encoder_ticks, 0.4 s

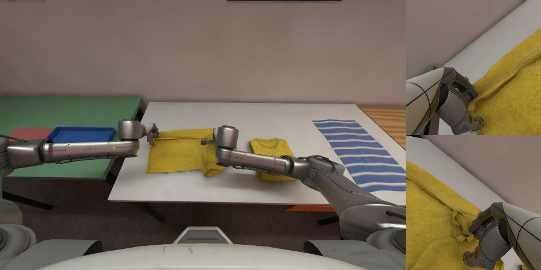R joints 39 34 -66 119 12 -91 80, 559 -70 856, 1 0 -100, 100 0 1, 41, tips 14 22 134, 25 79 135, 6 79 135, -12 80 132. L joints 48 66 -81 118 20 -59 87, 599 267 849, 1 0 -100, -100 0 -1, 41, tips 14 -22 134, 25 -80 135, 6 -79 135, -11 -80 131. Torso joints 757. Base. Head 0 50. Camera 133 1 1451, 64 0 -77, 0 -100 0
2492,2435,1292,3404,2180,1014,2962,41,14,22,134,25,79,135,6,79,135,-12,80,132,2596,2795,1128,3392,2274,1380,3043,41,14,-22,134,25,-80,135,6,-79,135,-11,-80,131,757,0,0,2048,2049,2618

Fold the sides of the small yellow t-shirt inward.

2494,2468,1311,3463,2210,993,2947,41,14,23,134,25,79,135,6,79,135,-12,80,132,2589,2840,1130,3459,2278,1373,3034,41,14,-22,134,24,-80,135,6,-79,135,-11,-80,131,757,0,0,2048,2049,2617
